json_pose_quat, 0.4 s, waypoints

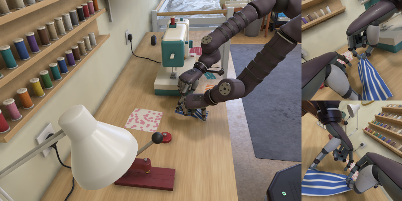R 744 -89 58, 29 25 -92, 56 74 37, 0, tips 15 36 139, 16 50 140, 7 37 65, -9 36 57, -23 35 52. L 713 -26 27, 19 -24 -95, -96 14 -23, 71, tips 15 17 140, 15 -101 141, 6 -35 80, -9 -32 70, -22 -32 63. Camera 677 841 674, 20 -81 -55, -98 -19 -8
{"right": {"position": [0.744, -0.089, 0.058], "rotation": [0.099, 0.319, 0.927, 0.168], "gripper": 0.000, "thumb": [0.015, 0.036, 0.139], "index": [0.016, 0.050, 0.140], "middle": [0.007, 0.037, 0.065], "ring": [-0.009, 0.036, 0.057], "little": [-0.023, 0.035, 0.052]}, "left": {"position": [0.713, -0.026, 0.027], "rotation": [0.006, 0.636, -0.756, 0.155], "gripper": 0.071, "thumb": [0.015, 0.017, 0.140], "index": [0.015, -0.101, 0.141], "middle": [0.006, -0.035, 0.080], "ring": [-0.009, -0.032, 0.070], "little": [-0.022, -0.032, 0.063]}}

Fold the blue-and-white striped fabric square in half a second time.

{"right": {"position": [0.743, -0.089, 0.057], "gripper": 0.001, "thumb": [0.016, 0.046, 0.136], "index": [0.017, 0.041, 0.136], "middle": [0.007, 0.037, 0.066], "ring": [-0.009, 0.036, 0.058]}, "left": {"position": [0.711, -0.038, 0.013], "rotation": [0.070, 0.565, -0.818, 0.084], "gripper": 0.070, "thumb": [0.014, 0.017, 0.140], "index": [0.015, -0.102, 0.141]}}
